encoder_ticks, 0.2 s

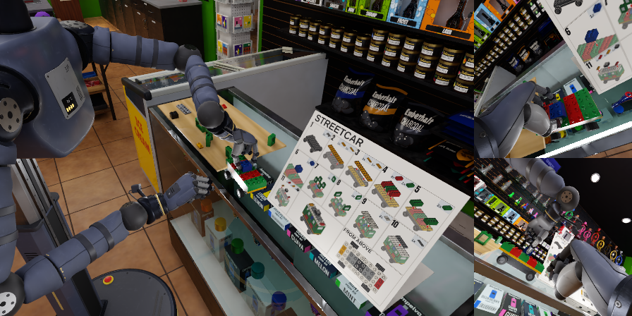R joints -1 35 -51 114 -91 -32 112, 455 -48 74, 78 37 -50, 45 22 87, 0, tips 21 44 80, 18 47 124, 6 43 74, -10 40 66, -22 39 60. L joints 75 19 -95 95 41 -95 113, 556 66 78, 0 -1 -100, -83 -56 1, 13, tips 16 -27 124, 24 -66 125, 7 -45 63, -10 -43 56, -22 -42 51. Torso joints 864. Base. Camera 511 -748 674, 2 82 -58, 100 -3 0
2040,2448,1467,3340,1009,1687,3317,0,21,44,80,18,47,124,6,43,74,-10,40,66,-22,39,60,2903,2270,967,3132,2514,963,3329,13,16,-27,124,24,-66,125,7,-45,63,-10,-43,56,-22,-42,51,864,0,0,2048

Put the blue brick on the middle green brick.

2042,2447,1468,3338,1011,1688,3316,0,21,45,80,17,47,124,6,43,74,-10,40,66,-22,39,60,2895,2269,962,3123,2508,974,3327,0,18,-56,113,20,-36,112,7,-44,63,-10,-43,56,-21,-41,51,864,0,0,2048
